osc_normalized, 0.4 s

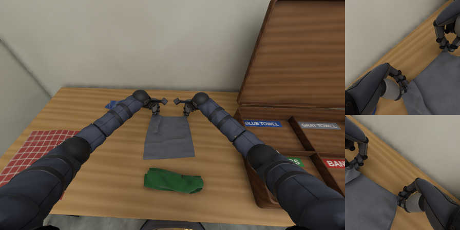R 656 -82 45, -8 10 -99, 100 6 -7, 0, tips 15 42 125, 24 52 126, 7 50 126, -10 40 65, -21 39 59. L 661 96 47, -10 -6 -99, -98 17 8, 0, tips 16 -41 123, 24 -54 125, 6 -54 124, -10 -43 56, -22 -41 51. Base. Head 0 50. Camera 127 0 671, 64 0 -77, 0 -100 0

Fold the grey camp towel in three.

[-0.033, -0.061, 0.046, -0.038, -0.002, -0.048, 1.00, 0.001, -0.009, 0.002, -0.001, 0.008, -0.001, -0.004, 0.023, -0.004, 0.000, 0.000, 0.000, 0.000, 0.000, 0.000, -0.011, 0.001, 0.034, 0.000, 0.000, 0.000, 1.00, 0.000, 0.000, 0.000, 0.000, 0.000, 0.000, 0.000, 0.000, 0.000, 0.000, 0.000, 0.000, 0.000, 0.000, 0.000, 0.000, 0.000, 0.000, 0.000, 0.000]
